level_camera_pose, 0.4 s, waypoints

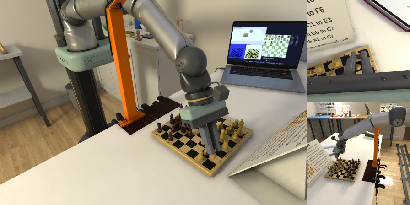R 126 365 348, 21 88 -42, -89 0 -46, 11. Camera 1169, -4 53 85, 100 7 0
R532591337521588458411500454011

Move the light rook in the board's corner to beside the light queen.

R538587343529588463422500437009
